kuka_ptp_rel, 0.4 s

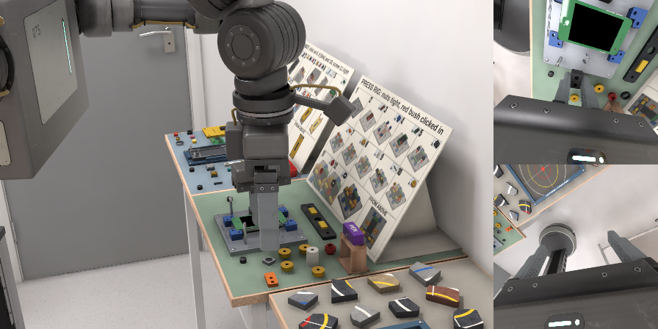R joints -38 141 31 110 -58 29 148, 488 -385 343, 0 0 -100, 0 -100 0, 110. L joints 86 16 -113 101 -67 -8 101, 470 124 76, 0 -1 -100, 96 29 0, 19. Torso joints 825. Base. Camera 495 -1078 699, -4 92 -39, 100 2 -5

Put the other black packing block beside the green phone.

R: PTP_REL {A1 0.01, A2 -0.05, A3 -0.03, A4 0.00, A5 0.00, A6 -0.02, A7 -0.05}
L: PTP_REL {A1 -0.42, A2 2.70, A3 -0.66, A4 -0.03, A5 0.72, A6 -0.80, A7 -3.57}
L: GRIP(0.0)
